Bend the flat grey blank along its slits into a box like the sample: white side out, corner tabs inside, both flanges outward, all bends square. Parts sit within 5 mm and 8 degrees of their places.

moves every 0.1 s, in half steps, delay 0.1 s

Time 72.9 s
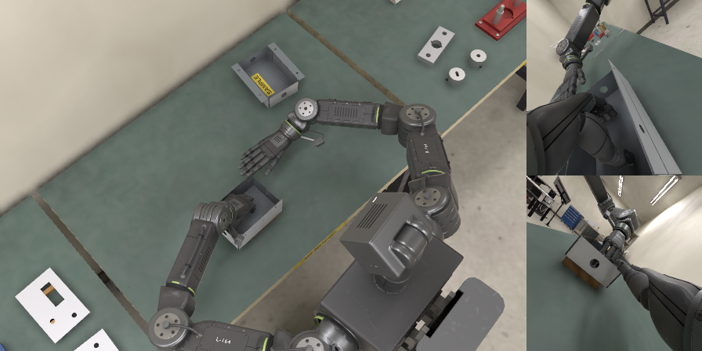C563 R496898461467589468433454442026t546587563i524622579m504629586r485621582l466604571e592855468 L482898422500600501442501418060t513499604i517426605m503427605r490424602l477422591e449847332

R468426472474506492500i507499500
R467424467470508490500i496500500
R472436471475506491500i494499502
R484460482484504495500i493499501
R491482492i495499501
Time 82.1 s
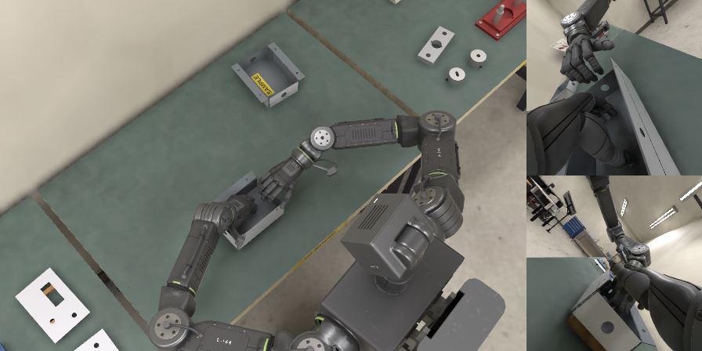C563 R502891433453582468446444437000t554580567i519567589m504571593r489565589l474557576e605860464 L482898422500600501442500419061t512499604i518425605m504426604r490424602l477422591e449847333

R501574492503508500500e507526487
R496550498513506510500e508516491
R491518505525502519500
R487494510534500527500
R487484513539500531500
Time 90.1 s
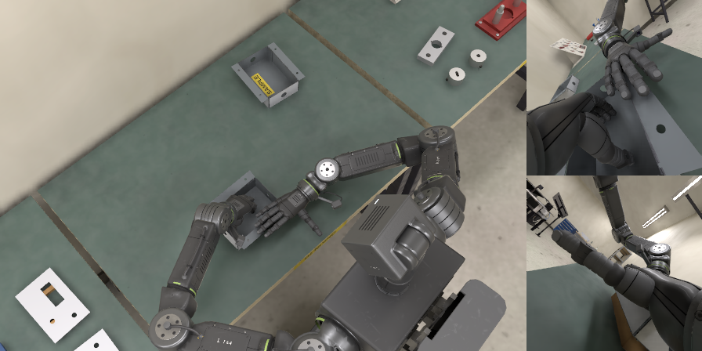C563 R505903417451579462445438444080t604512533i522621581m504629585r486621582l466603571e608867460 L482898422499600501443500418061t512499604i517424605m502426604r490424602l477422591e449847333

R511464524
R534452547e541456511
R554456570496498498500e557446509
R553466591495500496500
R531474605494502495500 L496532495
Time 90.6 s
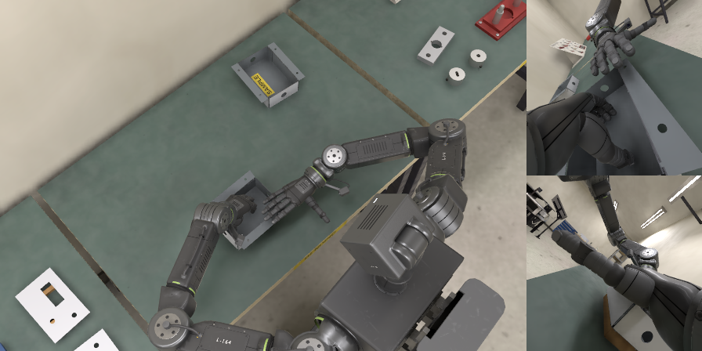C563 R512895427452578461444438445080t604512533i522621581m504629585r486621582l466603571e615859462 L482898422500600501442500418061t512499604i518425605m503426604r490424602l477422591e449847333

R488482608494506492500
R450488605493508491500
R422494598493510488500
R406496588493510488500e405516518
R394498559494508489500
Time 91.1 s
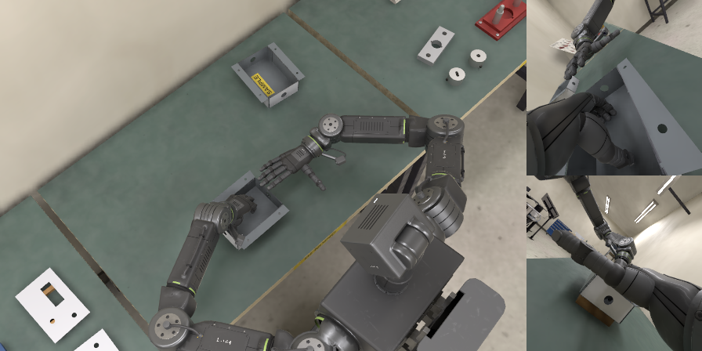C563 R504892448455579458438439451080t604512533i522621581m504629585r486621582l466603571e607861464 L482898422500600501442500418061t512499604i518425605m503426604r490424602l477422591e449847332

R385500521494506492500
R383504479
R390508453
R420524453500502497500
R450536465502502499500e459516489
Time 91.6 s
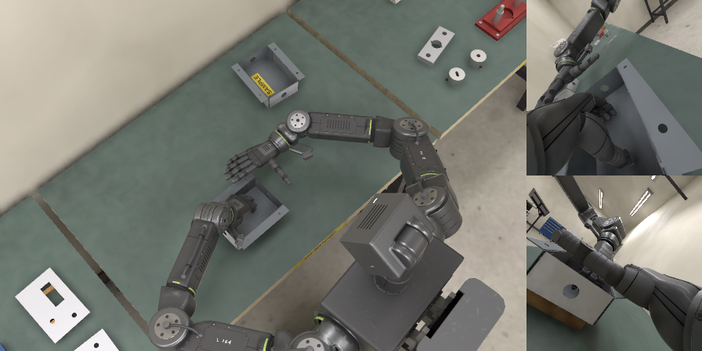C563 R483893446457579457434440455080t604512533i522621581m504629585r486621582l466603571e586865463 L482898422500600501442500418061t513499604i518425605m503426604r490424602l477422591e449847333

R478542482503502500500
R491538492504502502500
R498532497505502504500
R497526500505502504500
R498526501505500504500
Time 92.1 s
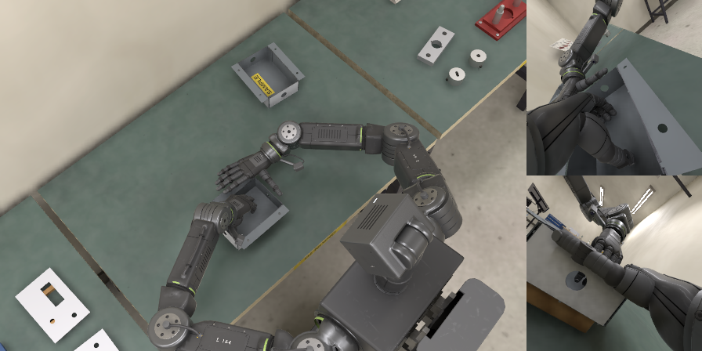C563 R480900444456580459435440454080t604512533i522621581m504629585r486621582l466603571e584867462 L482898422500600501442500418061t512499604i518425605m503426604r490424602l477422591e449847333

R497532500505500504500
R497536500505500504500
R497534500505500506500
R499526498505500506500 Lt500497500
hold
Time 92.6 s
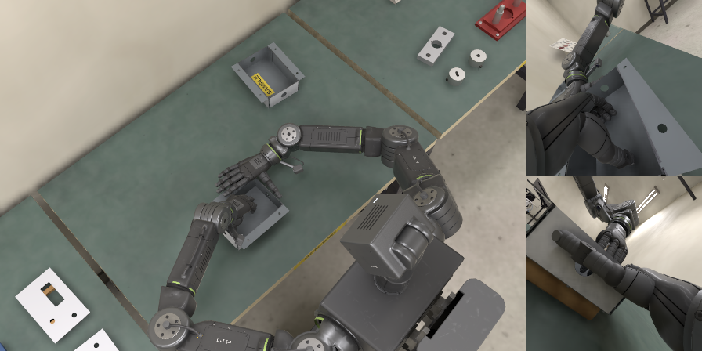C563 R480903445454580462436440451080t604512533i522621581m504629585r486621582l466603571e583869461 L482898422500600501442500418061t512499604i518425605m503426604r490424602l477422591e449847333

hold
hold
R501494504 L496512495i500501501
R508472514 L496488495t500499501i500499501m500497501r500498500l500499500
R528454524503502500500 L499460496t500503501i500496501m500494501r500495500l500496499
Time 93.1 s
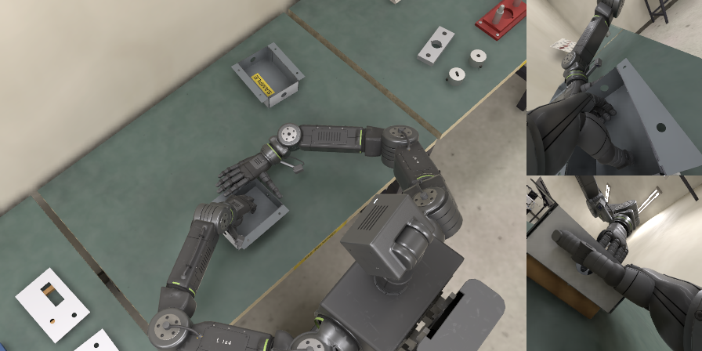C563 R480902445454581463436441450080t604512533i522621581m504629585r486621582l466603571e584868461 L481898421500600500442500418061t512497604i518423605m503424605r490424602l477422591e449847332

R554444531506504495500 L504426495t500507500i500494500m500493501r500493500l500495498e491460495
R579448530511506491500 L509396488l500496498e488446491
R590454531511506489500e580438524 L506386478502500499500e488444484
R591460533513506487500 L485398461505498496500e486452455
R589464537515504486500 L462416441508494494500e486468427
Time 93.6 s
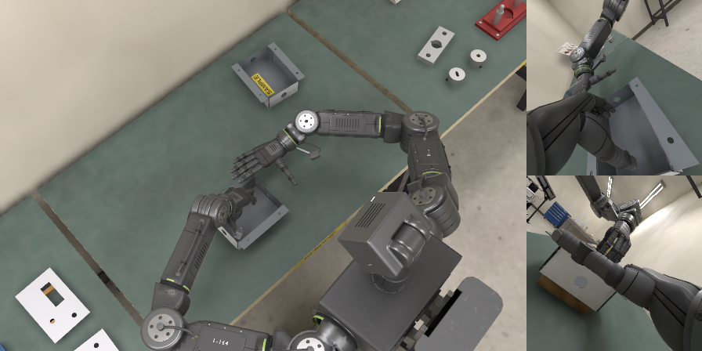C563 R494892453457586471431448449080t604512533i522621581m504629585r486621582l466603571e599857466 L481880419500600501443501418074t512504604i518417605m503418606r490417602l477418589e447837329

R589466537513504485500 L442436421509492493500
R591464536513504485500 L432450409511492491500
R591462536513506485500 L427458405513492490500
R587466534512506486500 L430464410513492490500
R561476523510504490500 L450474435
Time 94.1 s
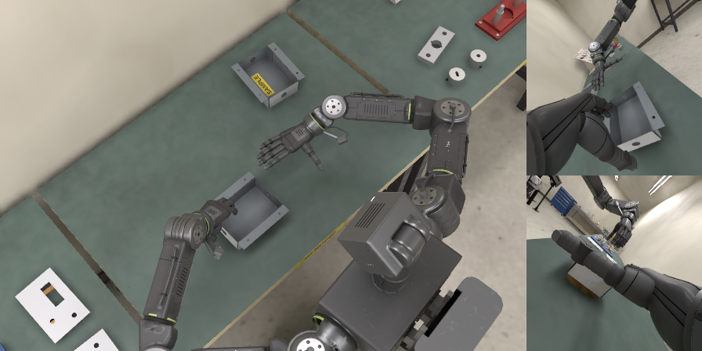C563 R513885461465592481424461448080t604512533i522621581m504629585r486621582l466603571e616845466 L468868402506599510448512416074t512504604i518417605m503418606r490417602l477418589e446835306

R533488513 L472488464505496496500
hold
hold
hold
hold
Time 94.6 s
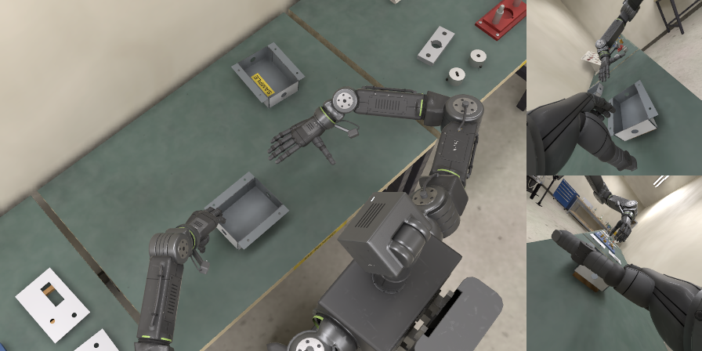C563 R517883463468593484423464447080t604512533i522621581m504629585r486621582l466603571e619843466 L465867398507599512449514415074t512504604i518417605m503418606r490417602l477418589e447835300

hold
hold
R505498496
hold
L503500498
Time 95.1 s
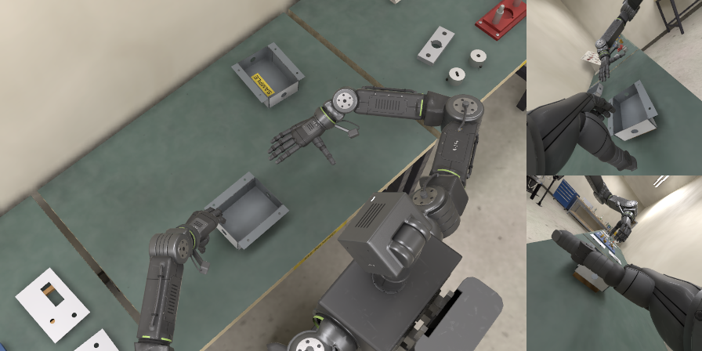C563 R517883463468593484423464447080t604512533i522621581m504629585r486621582l466603571e619843466 L465867398507599512449514415074t512504604i518417605m503418606r490417602l477418589e447835300

R503498498 L503500498
hold
hold
hold
hold
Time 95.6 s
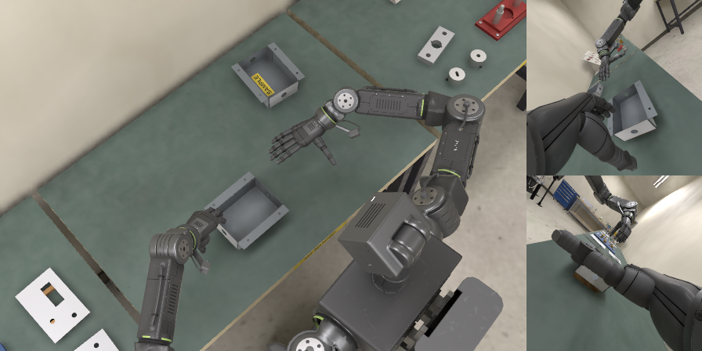C563 R518883463468593484423464447080t604512533i522621581m504629585r486621582l466603571e619842466 L465867398507599512449514415074t512504604i518417605m503418606r490417602l477418589e447835300

hold
hold
hold
hold
hold
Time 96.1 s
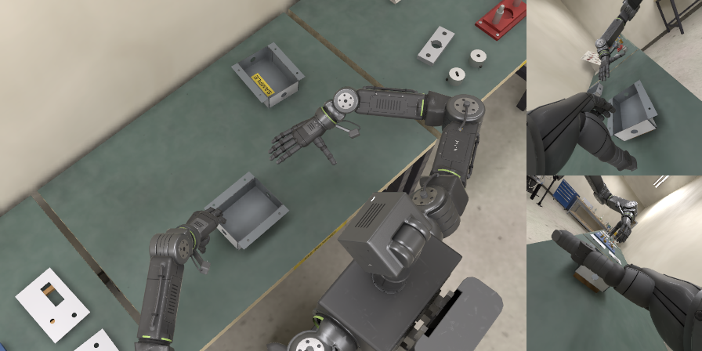C563 R518883463468593484423464447080t604512533i522621581m504629585r486621582l466603571e619842466 L465867398507599512449514415074t512504604i518417605m503418606r490417602l477418589e447835300

done
